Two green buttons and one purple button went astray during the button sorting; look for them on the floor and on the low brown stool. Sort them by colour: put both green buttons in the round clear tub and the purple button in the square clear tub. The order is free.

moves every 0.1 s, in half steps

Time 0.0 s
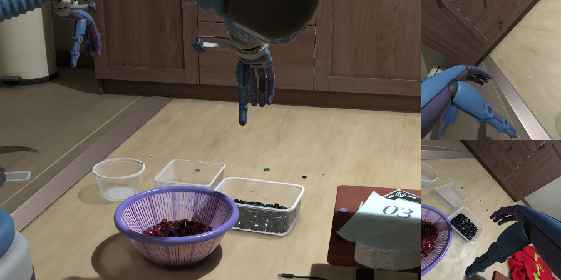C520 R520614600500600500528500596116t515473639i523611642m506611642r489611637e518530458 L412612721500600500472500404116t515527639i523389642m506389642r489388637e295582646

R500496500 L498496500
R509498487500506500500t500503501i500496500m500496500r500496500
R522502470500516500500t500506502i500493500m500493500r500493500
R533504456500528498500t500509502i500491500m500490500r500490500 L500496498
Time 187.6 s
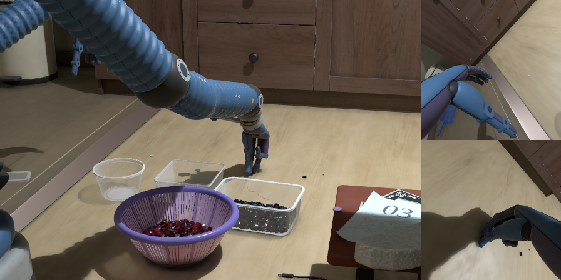C520 R525692707491599487544516589011t515526644i523552642m506552642r491532571e474591588 L412618721500600500472500404116t515527639i523389642m506389642r489388637e316606624

hold
hold
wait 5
R498496498
hold
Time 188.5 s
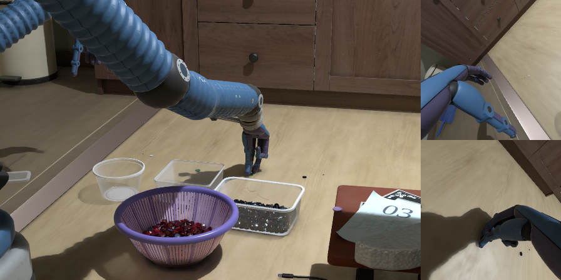C520 R525692707491599487544516589011t515526644i523552642m506552642r491532571e474591588 L412618721500600500472500404116t515527639i523389642m506389642r489388637e316606624

hold
hold
hold
hold
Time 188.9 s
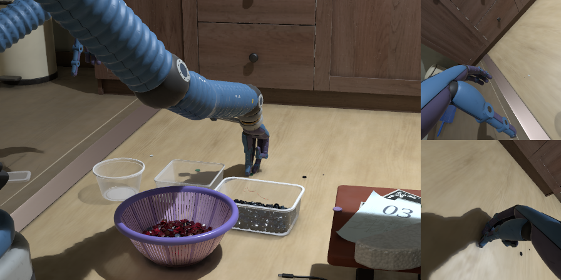C520 R525692707491599487544516589011t515526644i523552642m506552642r491532571e474591588 L412618721500600500472500404116t515527639i523389642m506389642r489388637e316606624

hold
Rt501500500
hold
hold
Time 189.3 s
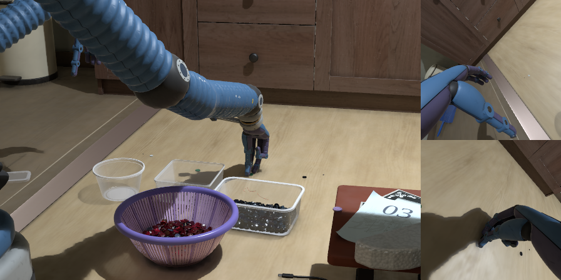C520 R525692707491599487544516589011t515526644i523552642m506552642r491532571e474591588 L412618721500600500472500404116t515527639i523389642m506389642r489388637e316606624

R500496498
hold
Rt499500500
Ri500500501
Rt498501500
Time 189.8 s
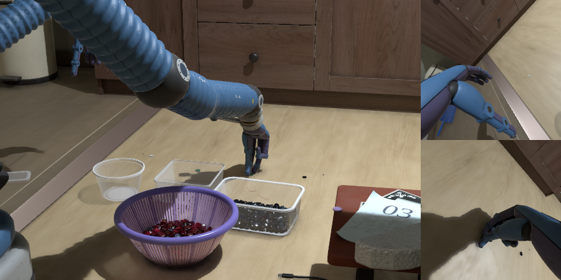C520 R525692707491599487544516589011t515526644i523552642m506552642r491532571e474591588 L412618721500600500472500404116t515527639i523389642m506389642r489388637e316606624

Ri499500502
Rt500501500
R498492498505500497500t501500500i500501501
R498488498509500494500i501503500
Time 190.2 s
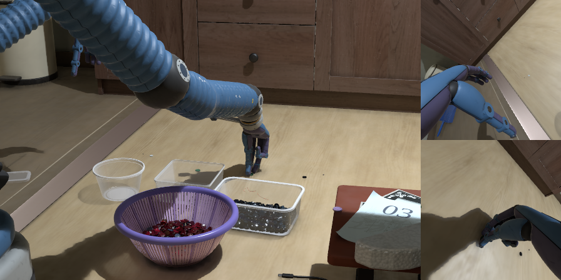C520 R525692707492599488544514589010t514527644i522551644m506552642r491532571e474592587 L412618721500600500472500404116t515527639i523389642m506389642r489388637e317606624

R502486500513500495500i501502499
R505486507513500495500i500501498
R505494505i500499499
R502498502
